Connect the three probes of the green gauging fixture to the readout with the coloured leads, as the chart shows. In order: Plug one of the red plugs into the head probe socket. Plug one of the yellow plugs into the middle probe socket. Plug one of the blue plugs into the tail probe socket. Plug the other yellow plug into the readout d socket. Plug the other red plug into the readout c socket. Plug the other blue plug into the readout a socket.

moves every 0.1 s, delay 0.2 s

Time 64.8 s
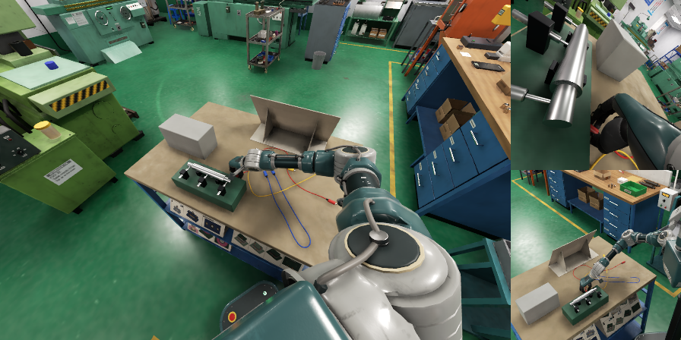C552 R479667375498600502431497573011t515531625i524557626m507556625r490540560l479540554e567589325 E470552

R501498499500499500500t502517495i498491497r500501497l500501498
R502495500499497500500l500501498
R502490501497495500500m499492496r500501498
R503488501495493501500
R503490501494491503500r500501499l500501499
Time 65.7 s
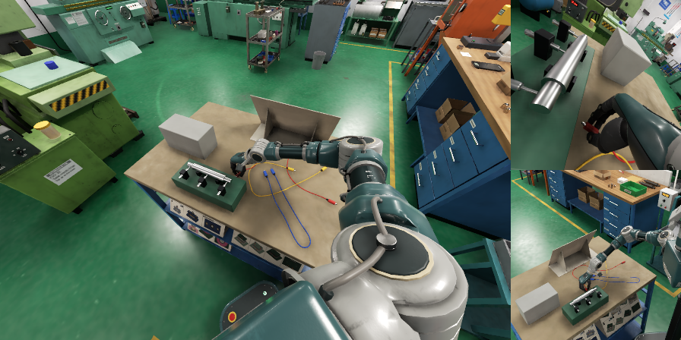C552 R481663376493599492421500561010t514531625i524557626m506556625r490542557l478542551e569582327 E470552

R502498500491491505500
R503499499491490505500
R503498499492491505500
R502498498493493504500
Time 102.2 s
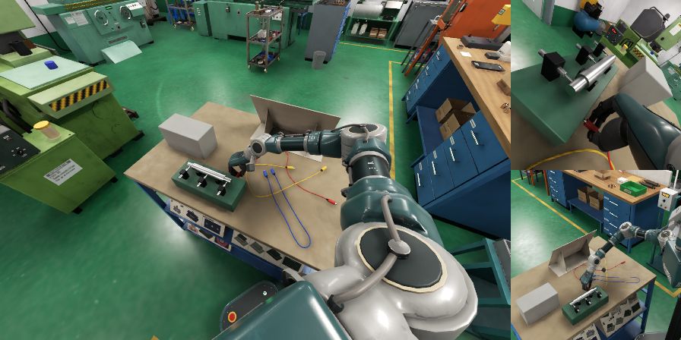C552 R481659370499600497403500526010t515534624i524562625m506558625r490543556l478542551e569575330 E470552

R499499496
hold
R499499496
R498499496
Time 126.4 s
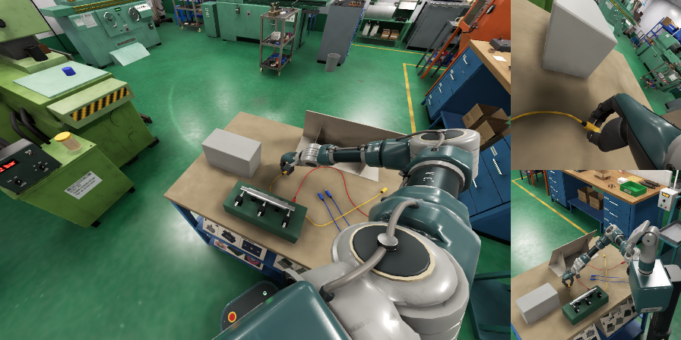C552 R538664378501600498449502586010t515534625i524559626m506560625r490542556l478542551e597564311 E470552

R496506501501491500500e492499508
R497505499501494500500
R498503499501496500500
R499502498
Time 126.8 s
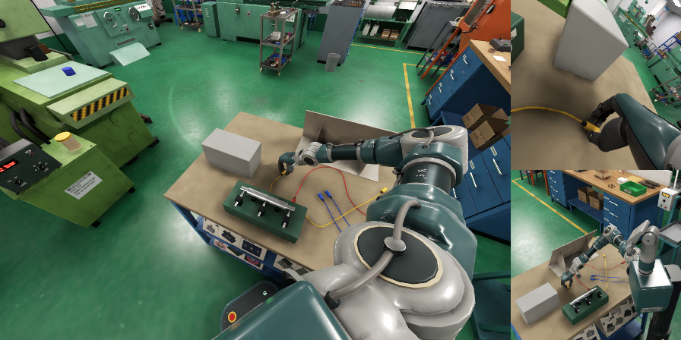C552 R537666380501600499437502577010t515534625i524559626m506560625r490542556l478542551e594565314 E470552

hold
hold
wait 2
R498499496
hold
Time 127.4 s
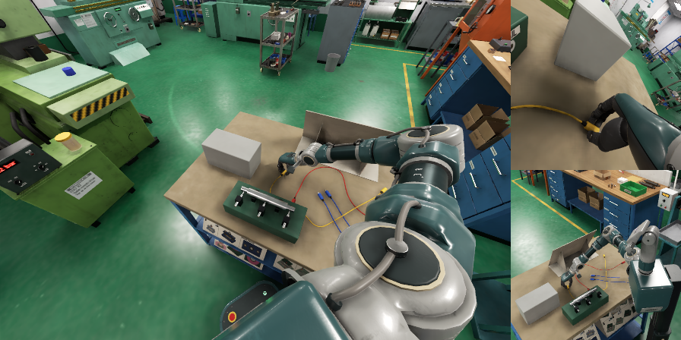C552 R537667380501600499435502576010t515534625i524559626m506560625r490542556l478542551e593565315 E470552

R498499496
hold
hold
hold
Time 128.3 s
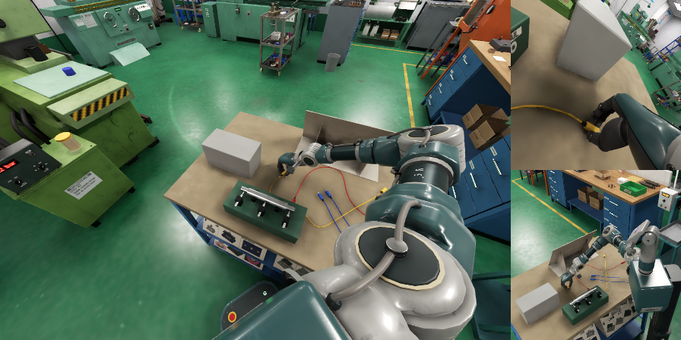C552 R537667380501600499435502576012t515533625i524559626m506560625r490542556l478542551e594565315 E470552

Rt500497500i500503500m500503500
Rt500492500i500508500m500508500r500500503l500499503
Rt500492500i500509500m500508500r500499504
Rt500494499i500507499m500506500r500497504l501498506
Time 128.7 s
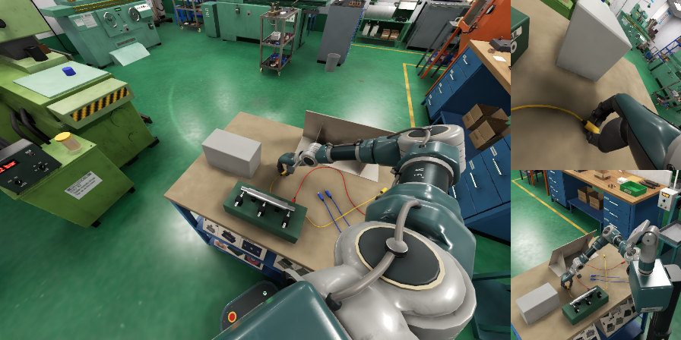C552 R537667380501600499435502576017t515531625i524562626m506563625r490542556l478542551e594565315 E470552

Rr500499505l500499504
Rl500500503
Rr500500504l500500502
R499497498r500500502
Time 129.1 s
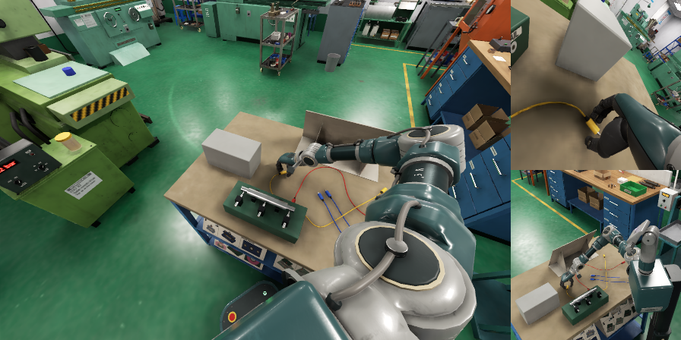C552 R537667380501600499435502576032t515523624i524571625m506570625r490540562l478540557e594565315 E470552

R500493498499501500500r500500502l500500502
R500486498499503500500i500499500l500500501
R500479498500505500500r500500501
R500477498500509500500l501499501
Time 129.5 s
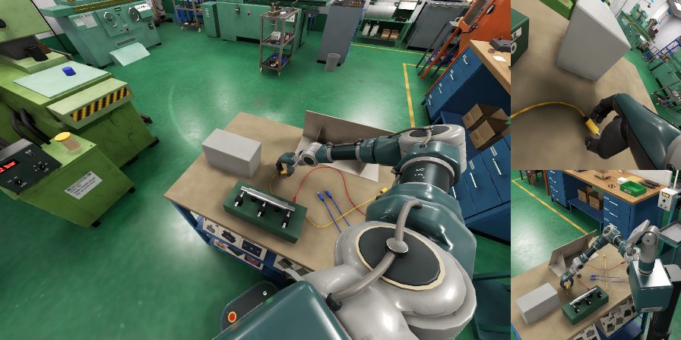C552 R537666380501600498435502576033t515523624i524571625m506571625r490540565l478540558e594564315 E470552

R500479497500514500500
R499482497500518500500
R499486498500519500500
R499489499500519500500
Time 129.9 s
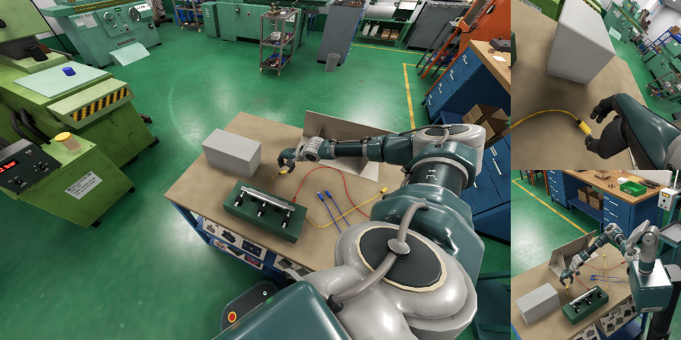C552 R537658380501600498445502584032t515523624i524570625m506571625r490540566l479539560e597562312 E470552

R500491499500519499500
R500492499500519499500
R499494499500519500500
R499497499501519500500
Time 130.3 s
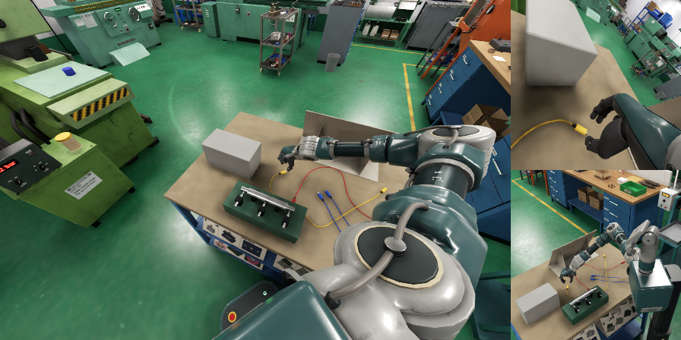C552 R537653380501600498470502595032t515523624i524570625m506571625r490540566l479539560e598561310 E470552

R499499498501519500500
R499499498500519500500
R499499498500519500500
R499499499500519499500
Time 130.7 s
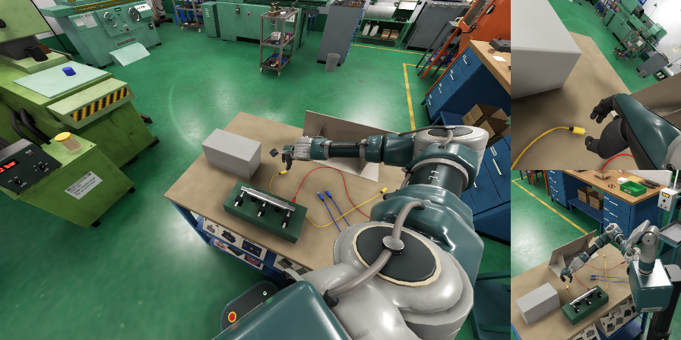C552 R537652380500600498496502600032t515523624i524570625m506571625r490540566l479539560e597563312 E470552

R500500499500519499500
R500500498500519500500e490503510
R500500498500519500500
R499498499500519500500
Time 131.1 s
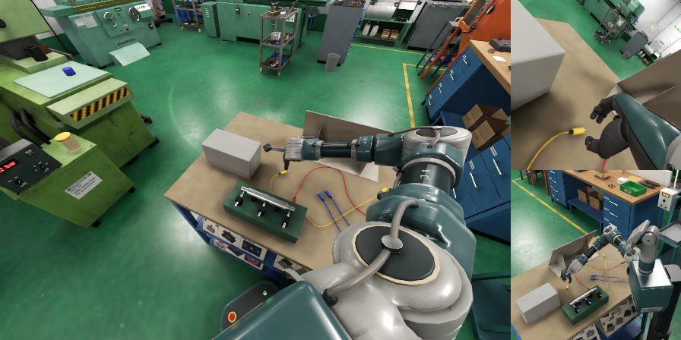C552 R537652380500600498523502597032t515523624i524570625m506571625r490540566l479539560e594565315 E470552

R499499499500519499500
R499500498500519499500
R500500498500519500500
R500499498500519500500
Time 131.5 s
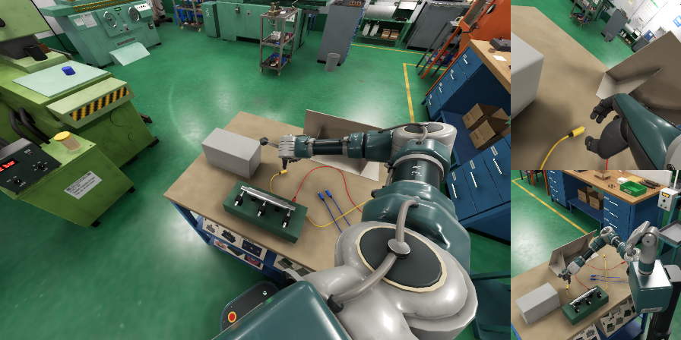C552 R537651380499600498552502586032t515523624i524570625m506571625r490540566l479539560e588566320 E470552

R500498499500519500500
R500499499500519499500
R500499499500519499500
R500499499500519500500
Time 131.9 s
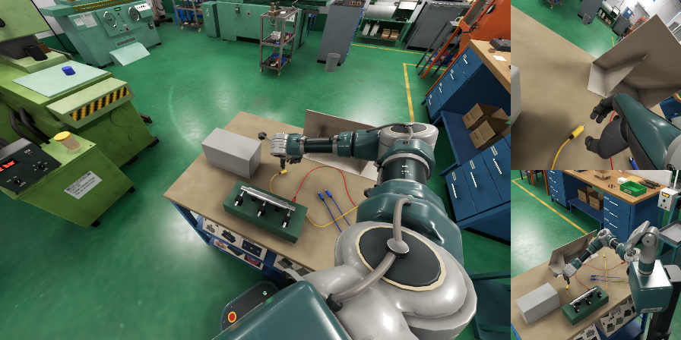C552 R537651379499600499571502571032t515523624i524570625m506571625r490540566l479539560e585568322 E470552

R500499498500519500500
R500499499500519500500
R499499499500518500500
R499500499500518500500
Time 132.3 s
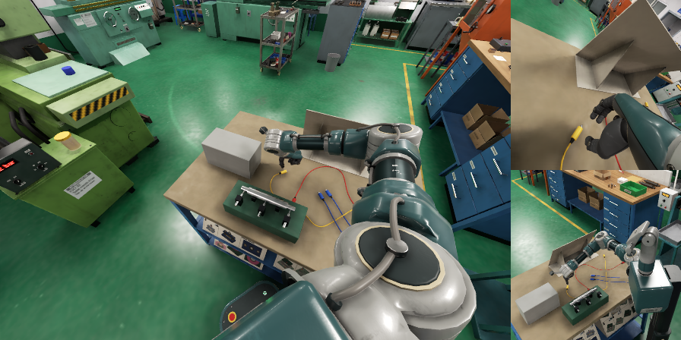C552 R538651379498600499587502549032t515523624i524570625m506571625r490540566l479539560e580571324 E470552

R499500498500519499500e486503506
R499500498500519499500
R499499499500519500500
R500499498500519500500
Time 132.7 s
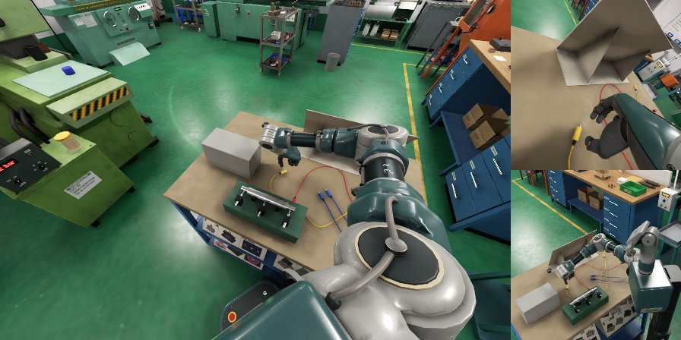C552 R537651379498600499597502525032t515523624i524570625m506571625r490540566l479539560e575573327 E470552

R501499499500519500500
R500500499500519500500
R499500499500519500500
R499501499500519500500
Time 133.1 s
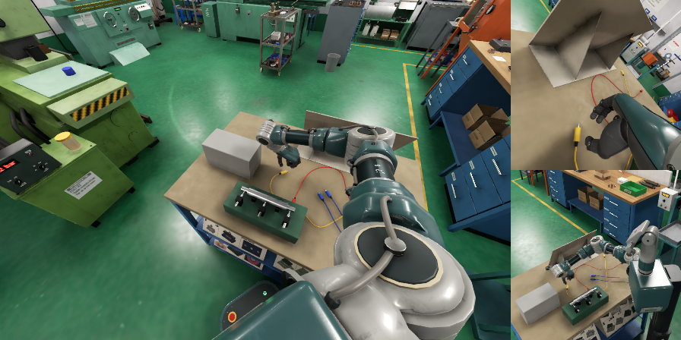C552 R537652379498600500600502497032t515523624i524570625m506571625r490540566l479539560e571576328 E470552

R500504499500519500500
R500506499500519500500
R500507499500519499500
R499507500500519500500e486505504
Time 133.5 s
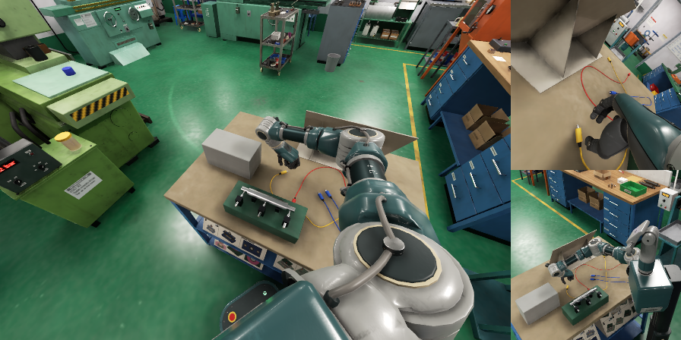C552 R537653380498600500596502470032t515523624i524570625m506571625r490540566l479539560e566578330 E470552

R500507499500519500500
R500506499501516500500
R500505498501513500500
R499503498500508500500
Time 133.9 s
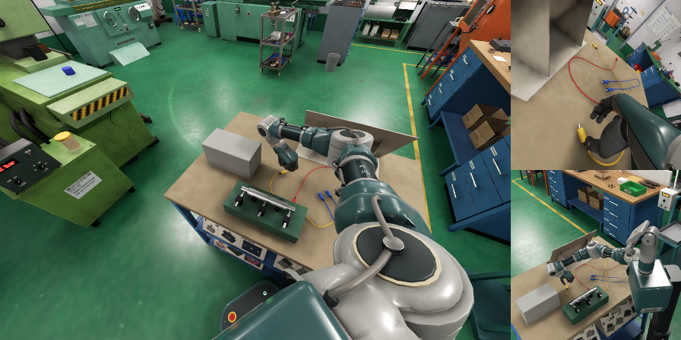C552 R538656380499600500582501443032t515523624i524570625m506571625r490540566l479539560e561581331 E470552

R499501498500504500500
hold
hold
hold
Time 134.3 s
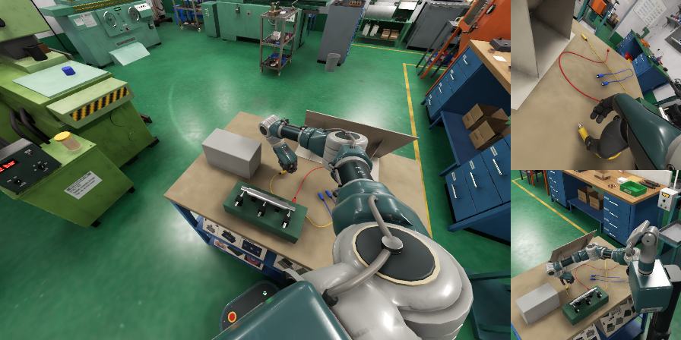C552 R537657380499600501576501435032t515523624i524570625m506571625r490540566l479539560e559582331 E470552

hold
R500499499
R501499500
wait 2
R500498499
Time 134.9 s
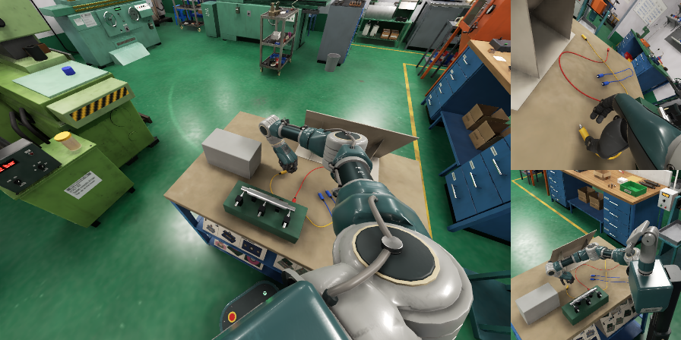C552 R538657380499600501576501435032t515523624i524570625m506571625r490540566l479539560e559582331 E470552

hold
R500499499
R499501498500502500500
R497502498500504500500
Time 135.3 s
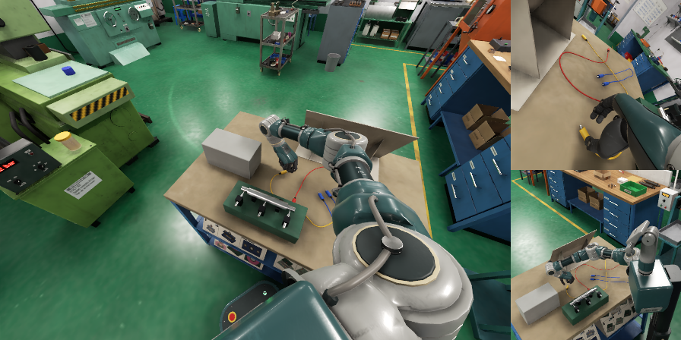C552 R538657380499600501576501435032t515523624i524570625m506571625r490540566l479539560e559582331 E470552

R496503498500507500500
R496505498501509499500
R496505498501509499500e489516496
R496505497501509500500e488527491
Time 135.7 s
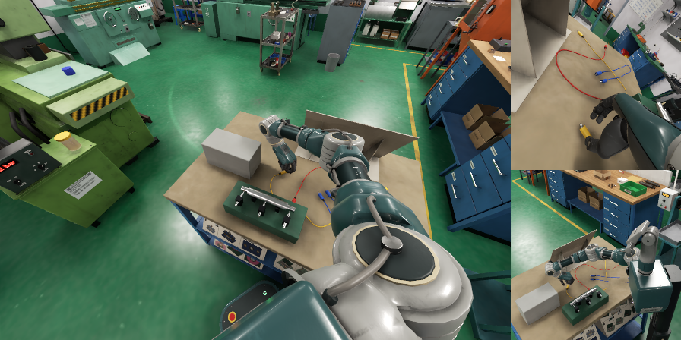C552 R537658380499600501571501430032t515523624i524570625m506571625r490540566l479539560e558583331 E470552

R497506497500510500500e485530489
R498506497501510500500e483525491
R498505498501508500500
R498504498500506499500e488508498
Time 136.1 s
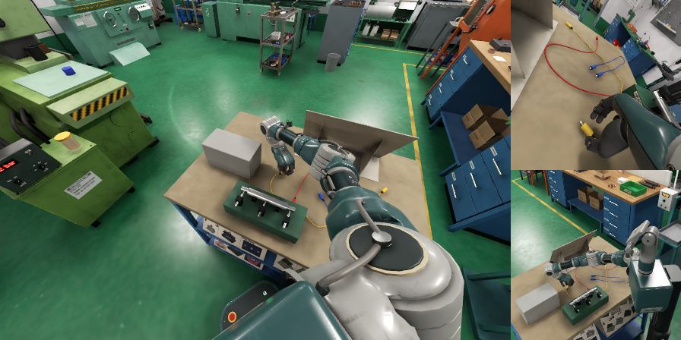C552 R536661380500600501561501421032t515523624i524570625m506571625r490540566l479539560e554591328 E470552

R499502499500503499500
hold
hold
hold
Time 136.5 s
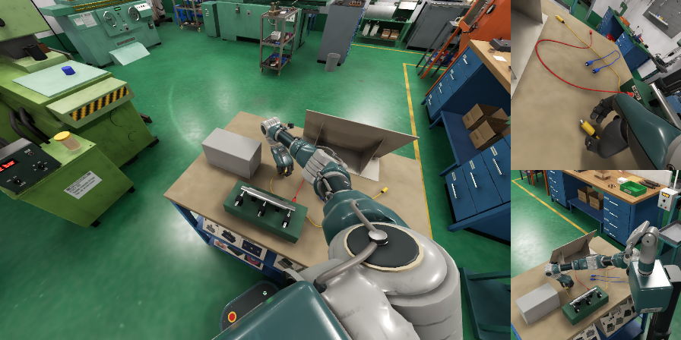C552 R535662380500600501555501417032t515523624i524570625m506571625r490540566l479539560e550596327 E470552

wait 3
R499500497
R499502496
R500504496
R500505497
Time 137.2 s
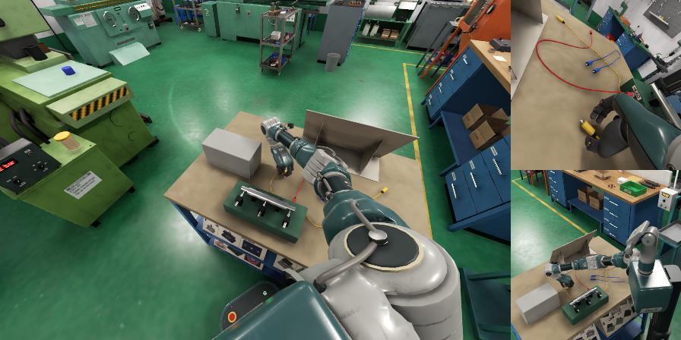C552 R535663380500600502555501417032t515523624i524570625m506571625r490540566l479539560e550596327 E470552

R500504498501499500500
R500504498
R500504498
R500504498
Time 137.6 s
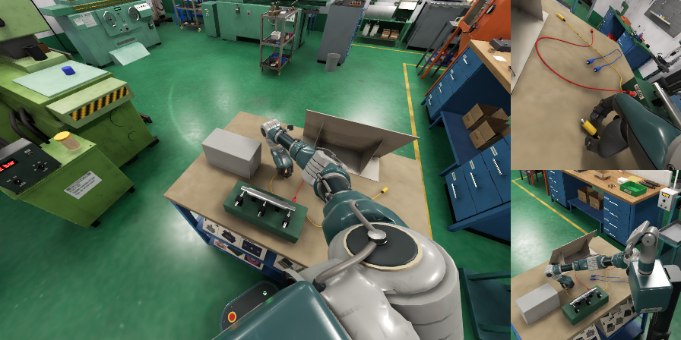C552 R535665380500600502556502417032t515523624i524570625m506571625r490540566l479539560e550597326 E470552

R500504498
R500504498
R500499498
Ri500501501
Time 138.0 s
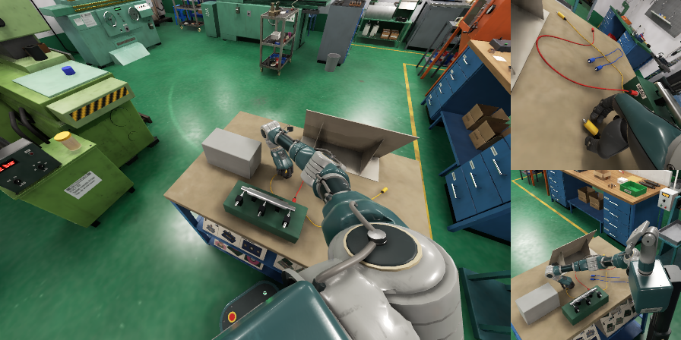C552 R535667380500600502556502417032t515523624i524570625m506570625r490540566l479539560e549597326 E470552

hold
hold
hold
hold
Rt500502500i500496499m500497500
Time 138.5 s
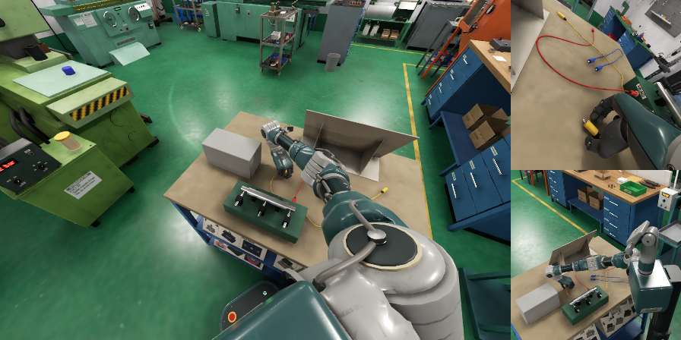C552 R535666379500600502556502417032t515523624i524570626m506570625r490540566l479539560e549597326 E470552

R499499499t500504500i500494500m500495500
Rm500495500
Rt500504500i500495500m500495500
R500499498t500503500i500494500m500495500
Rt500503500i500494500m500495500
Rt500503500i500494500m500495500
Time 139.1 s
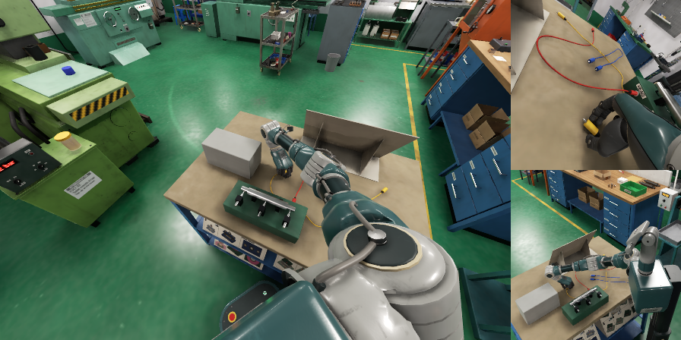C552 R535666380500600502556502417023t515527624i524564626m506565625r490540566l479539560e549597326 E470552

Rt500504500i500494500m500495500
Rt500499500i500498499m500495500
Rm500495500
Ri499500499m500495500
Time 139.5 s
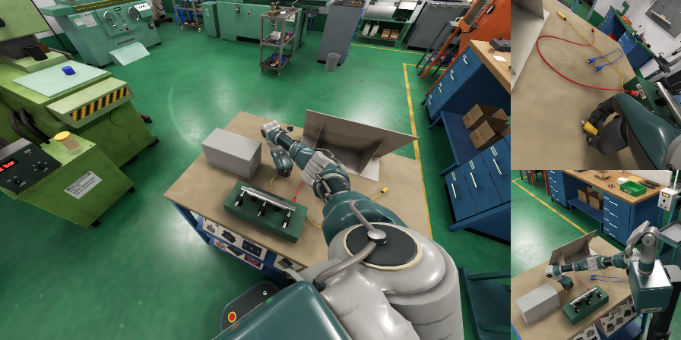C552 R535666380500600502556502417014t515529624i524558626m506559625r490540566l479539560e549597326 E470552

R499500498m500495500
Rt501507499i499498500m500499499l500500499
Rt501512498i499496499m500499498r500500497l500500498
Rt501514497i499495499m500498498l501500497
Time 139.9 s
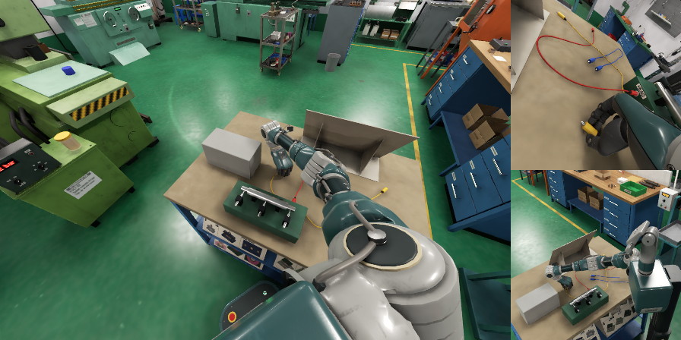C552 R535666380500600502556502417013t515527624i524557625m506553626r490540566l479539560e549597326 E470552

R500500498i499495498m500496498r500500497
Rt500510497i499494498m500494497r500500497l501500497
Rr500500497
Rr500500497l500500498
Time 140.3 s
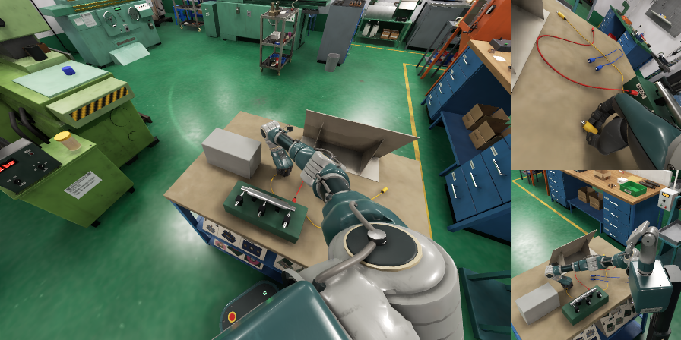C552 R535666380500600502556502417011t515530624i523557626m507555625r490540563l480539557e549597326 E470552

Rm499495498r500500497l500500498
hold
Rt501513497r500501498l500501498
R499494499500497501500t501516496i499493498m499493497
R499488499500494501500r499501498
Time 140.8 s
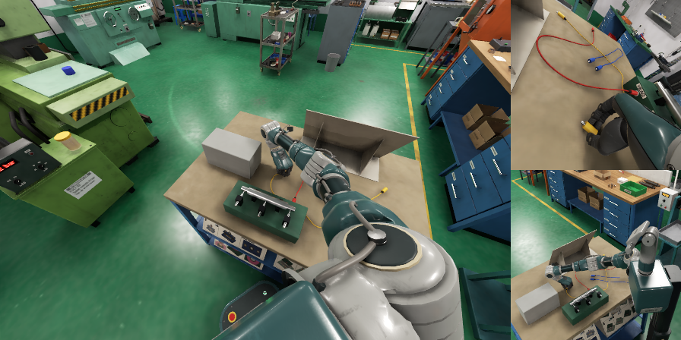C552 R535667380500600502556502417011t515530624i523556625m507554625r490540559l479539554e549597326 E470552

R499481498500489501500t501516495i499492497m499492496l500501499e512492502
R499477497499484500500r499501499e517486504
R499478497499481500500e519483505
R500481497500481500500r500502499l500501499
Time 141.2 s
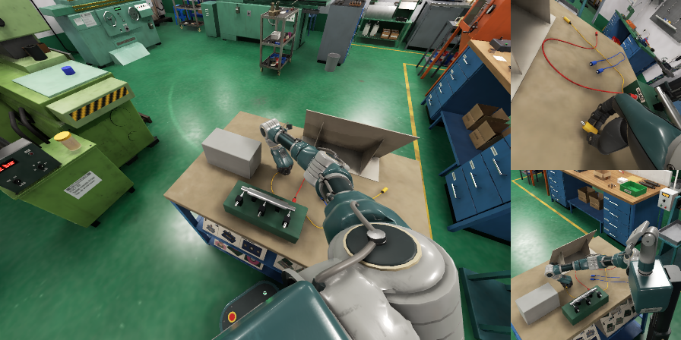C552 R535663380499600502563502422010t514531624i524556625m506555625r490541557l479540552e552596326 E470552

R500484497500481500500
R499486496500481500500
R498489496500481500500e511491500
R499491497500481500500
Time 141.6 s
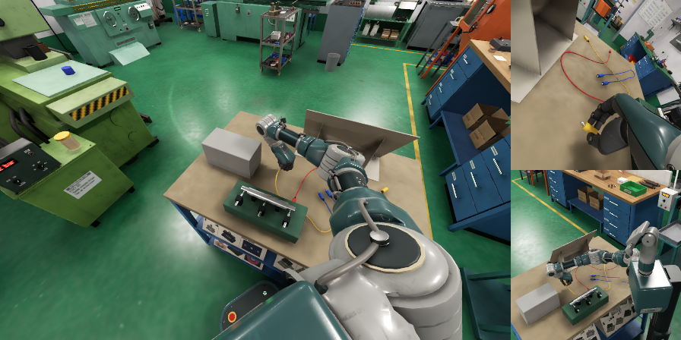C552 R535654379498600502581502442010t514530624i524556625m506555625r490543556l478541551e560590327 E470552

R499494498500480500500
R499496497499480500500
R499497497500481500500
R499497497500481500500
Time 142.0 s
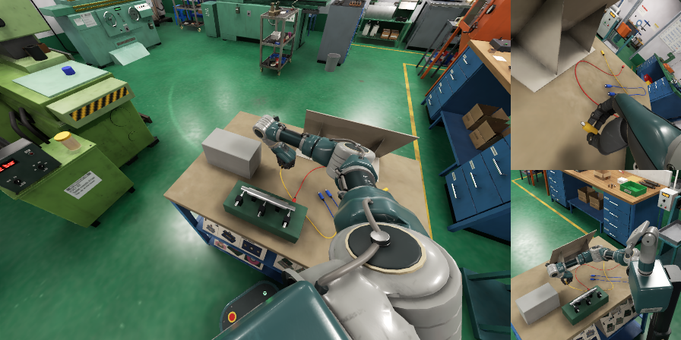C552 R534651378498600501594502466010t514530624i524556625m506555625r490543556l478542551e565588326 E470552

R500498497500481500500
R500498497500481500500
R499499497500481500500
R499499497501480500500t503516495
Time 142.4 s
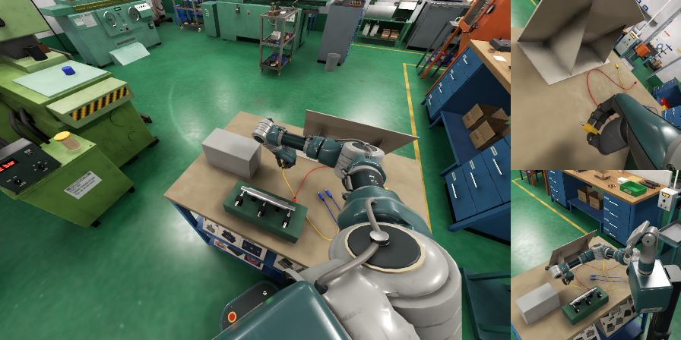C552 R534651378498600500600502493010t514530624i524556625m506555625r490543556l478542551e570586325 E470552

R499498497501480500500
R499497497500481500500
R499498497500481500500
R499499497500481500500e513490496
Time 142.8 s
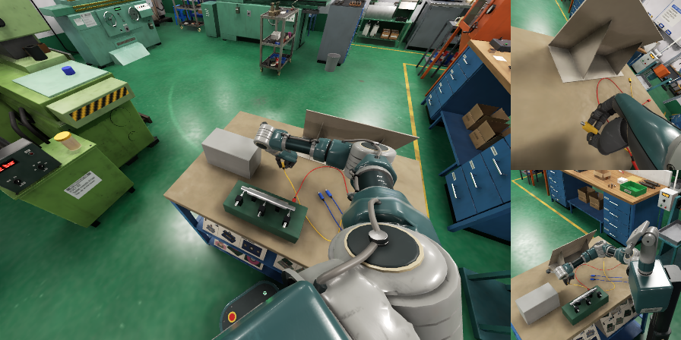C552 R534650377498600500598502521010t514531624i524556625m506555625r490543556l478542551e575584323 E470552

R499499497501481500500
R498499497501481500500
R499499496501480500500
R499499496500480500500i498492497
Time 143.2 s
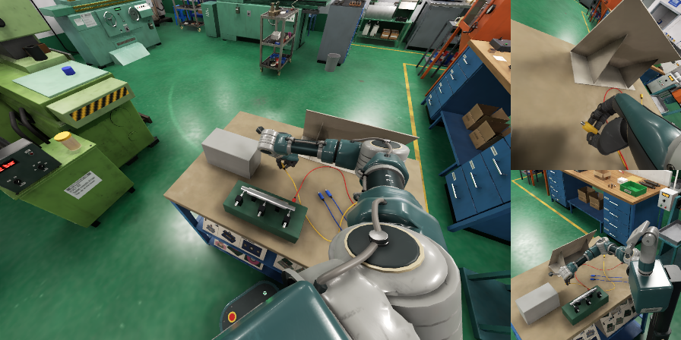C552 R534650376498600499588502547010t514531624i524556625m506555625r490543556l478542551e580580322 E470552

R499499496500481500500
R499499496501481500500
R499499496501481500500
R499499496500480500500
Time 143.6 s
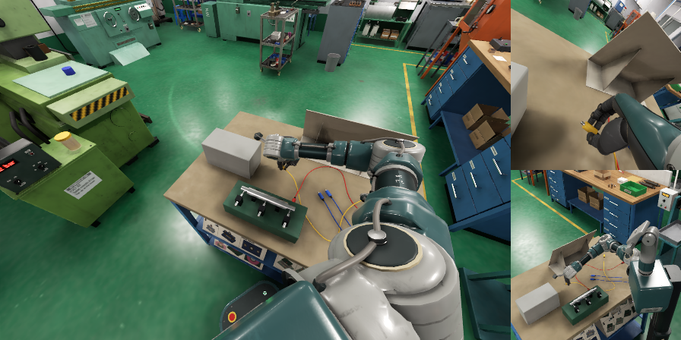C552 R533650376499600499572501569010t514531624i524556625m506555625r490543556l478542551e585577319 E470552

R499499496500481500500
R499499496501481500500
R497499495501481500500
R498499496501480500500
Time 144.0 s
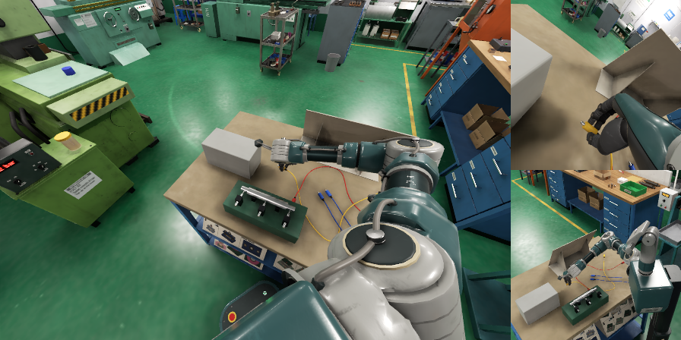C552 R533650375499600499550501586010t514531624i524556625m506554625r490543556l478542551e590574316 E470552

R498499495500480500500
R499499495500481500500
R498498495500481500500
R497499494500481501500
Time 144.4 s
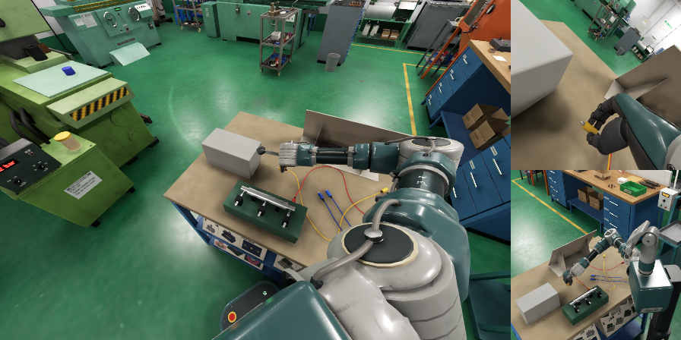C552 R532650373500600500524500597010t514531624i524556625m506554625r490543556l478542551e595570312 E470552

R497500493500481501500
R497501493501481500500
R497501492501480500500
R497502491500480500500
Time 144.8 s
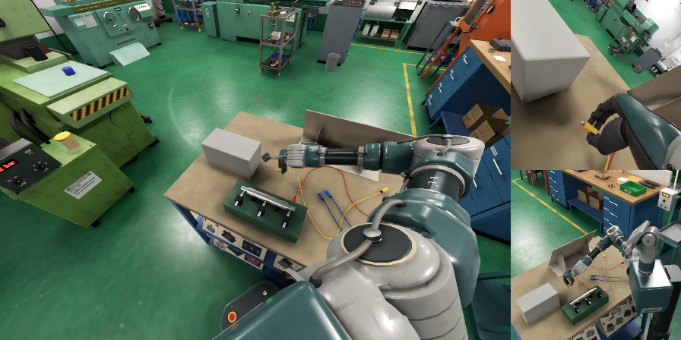C552 R531650371499600500497500600010t514531624i524556625m506554625r490543556l478542551e599566309 E470552

R496502490500481501500
R495502489500481501500
R495503488500481501500
R495504488500481500500
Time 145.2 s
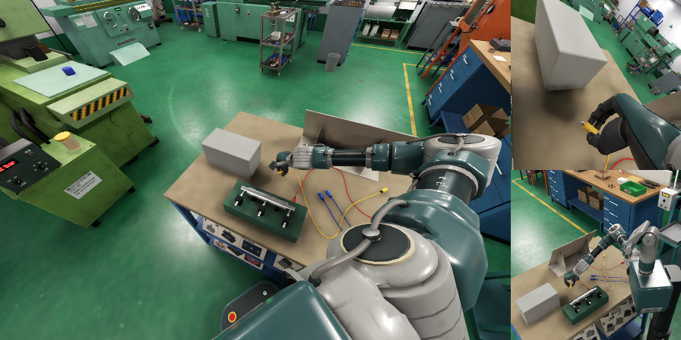C552 R530651368499600500470500595010t514531624i524556625m506554625r490543556l478542551e601563307 E470552

R495505487500481500500
R494505487500480500500
R494505486500480501500
R493505485500480501500
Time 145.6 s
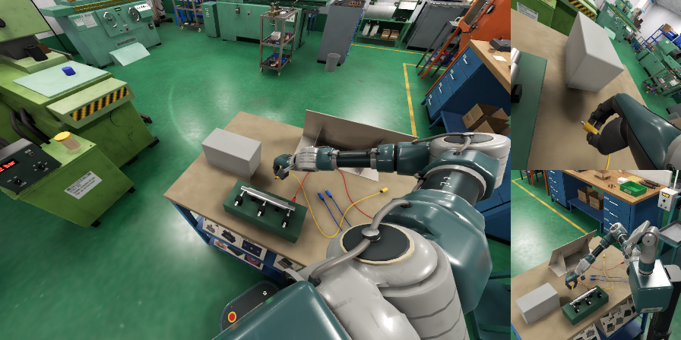C552 R528653364499600500445500584010t514531624i524556625m506554625r490543556l478542551e602562306 E470552

R493505485500481500500
R493506485500481500500
R493506484500480500500
R493505484500481500500
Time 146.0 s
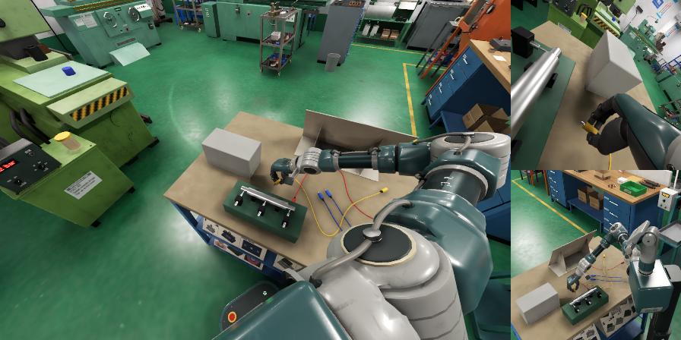C552 R525655359499600499424500565010t514531624i524556625m506554625r490543556l478542551e602562306 E470552

R493504486500484500500
R495503489500488500500
R496501493
R498500496500498500500
